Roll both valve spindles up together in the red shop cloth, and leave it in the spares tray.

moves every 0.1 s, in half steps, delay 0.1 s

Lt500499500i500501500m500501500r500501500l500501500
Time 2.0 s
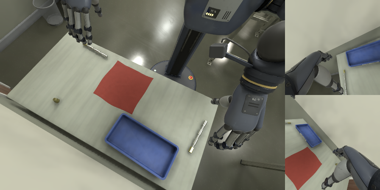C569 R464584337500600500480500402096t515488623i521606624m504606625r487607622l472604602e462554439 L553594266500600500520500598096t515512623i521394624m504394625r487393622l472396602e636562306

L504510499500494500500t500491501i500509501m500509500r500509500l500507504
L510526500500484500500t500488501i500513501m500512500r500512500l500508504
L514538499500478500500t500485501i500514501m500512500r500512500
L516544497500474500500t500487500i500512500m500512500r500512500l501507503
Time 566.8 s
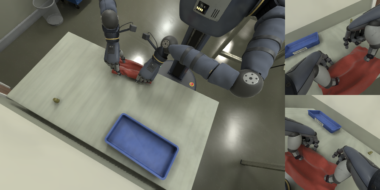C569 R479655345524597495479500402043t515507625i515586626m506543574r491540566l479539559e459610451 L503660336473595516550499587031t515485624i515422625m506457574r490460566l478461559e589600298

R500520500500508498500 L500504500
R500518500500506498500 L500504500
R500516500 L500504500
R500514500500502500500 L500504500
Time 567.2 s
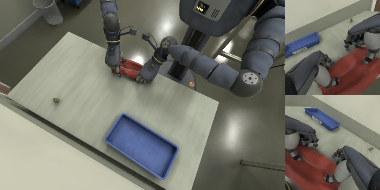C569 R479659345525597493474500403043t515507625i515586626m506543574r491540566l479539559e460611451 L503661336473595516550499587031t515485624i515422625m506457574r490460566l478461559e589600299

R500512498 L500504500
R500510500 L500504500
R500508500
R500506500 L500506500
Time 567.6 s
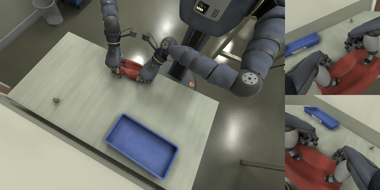C569 R479662345525597493474500403043t515507625i515586626m506543574r491540566l479539559e460612451 L503662336473595516550499587031t515485624i515422625m506457574r490460566l478461559e589601299

Rt500501500 Li500499500
Rt500508500i500494500m500500498r500500499l500500499
Rt500514499i501487499m500500497r500500497l500500497 Lt500500501
Rt500517499i501484499m500500497l501500497
Rt500514499m500500497r499500497 Li501499501
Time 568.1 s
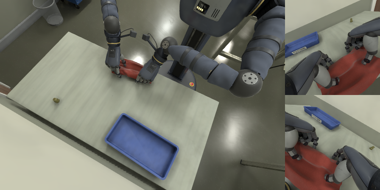C569 R479662345525597493474500403031t516514624i516577625m506543572r491540564l479539558e460612451 L503662336473595516550499587031t515485624i515421625m506457574r490460566l478461559e589601299

Rt499493500i499509500m500500503r499500502l500500502
Rt499483500i499516500r500500502l500500502 Li500501500
Rt498480500i499514500r500500502 Lt500501500
Rt498485499i499508500r500500502l500500501 L500506500
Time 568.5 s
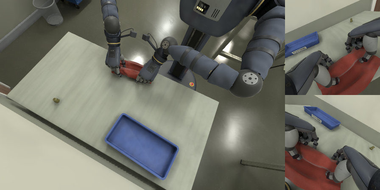C569 R479662345525597493474500403038t516511624i515584625m506543574r490540564l479539558e460612451 L503662336473595516550499587031t515485625i515421626m506457574r490460566l478461559e589601299

Rt499491499i500502500l500500501
hold
Rt500504501
Ri500497500 Lt500498500i500503500
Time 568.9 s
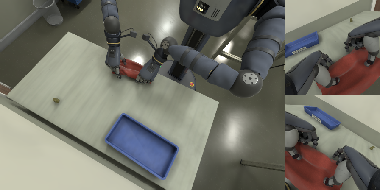C569 R479662345525597493474500403051t515499623i515587625m506543575r490540566l479539559e460612451 L503662336473595516550499587031t515485625i515421625m506457574r490460566l478461559e589601298

Rt501507501i500494500 Lt500495500i500505500
L498506500i500505500
R500504498t500505500i500495500 L498506500t500495500i500505500
Rt500505500i500495500 Lt500495500i500505500
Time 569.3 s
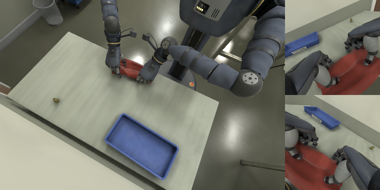C569 R479662345525597493474500403044t515504624i515582625m506543575r490540566l479539559e460612451 L503662337473595516550499587027t515483625i515426625m506457574r490460566l478461559e589601299

Rt500505500i500495500 Lt500494500i500505500
Rt500505500i500495500 Li500506500
Rt500505500i500495500 Lt500493500i500506500
Rt499505500i500495500 Lt500493499i500506500
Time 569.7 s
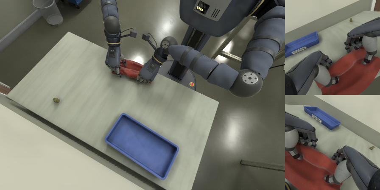C569 R479662345525597493474500403038t516508624i515577625m506543575r490540566l479539559e460612451 L503662337473595517550499587022t515481625i515432626m506457574r490460566l478461559e589601299

Rt499505500i500495500 Lt500492499i500506499
Rt499505500i500495500 Lt499493499i500507499
Rt500505500i500495500 Li500502500
Rt500506500i500495500
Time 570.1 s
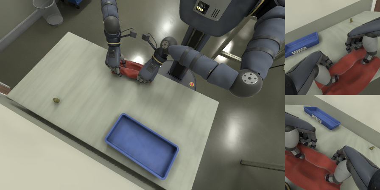C569 R479662345525597493474500403032t515511624i515572625m506543575r490540566l479539559e460612451 L503662337473595516550500587017t515477625i515434626m506457574r490460566l478461559e589601299

Ri500495500 Lt499493499
Rt500505500i500495500 Lt500495499i501506499
Rt500505500i500495500 Lt501482495i503519494m500500498r500499498l501500499
Rt499505500i500494500 Lt502470490i505530488m500500497r500500497l501500497
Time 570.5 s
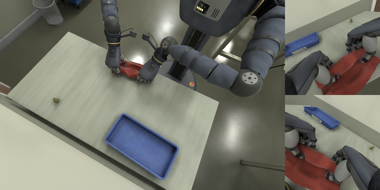C569 R479661345525597493474500403025t516516624i515568626m506543575r490540566l479539559e460612451 L503662337473595516550500587016t516476625i515434626m506457574r490460566l478461559e589601299

Rt499505500i500494500 Lt503465486i507535483m500500497
Rt499505500i500493500 Li506535484m500500497r500500497l501500497
Rt499506500i500493500 Lt502468487m500500497r500500497
Rt499506500i501492500 Lm500500497l500500498
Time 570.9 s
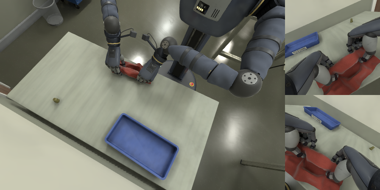C569 R479661345525597493474499403020t516519625i515564626m506543575r490540566l479539559e460612451 L503662336473595516550500587011t516472624i515436626m507456570r491460562l479461556e589601299

Rt499502500i501490499 Lt502467487m500500497r499500497l500500498
Rt500509499i502489497 Li506536484m500500497l500500498
Rt501524495i504476491m500500497r500500498l500500498 Lm500500497r500499497l500499498
Rt502536489i507465483r500500497l501500497 Li506536483m500500497l500499498
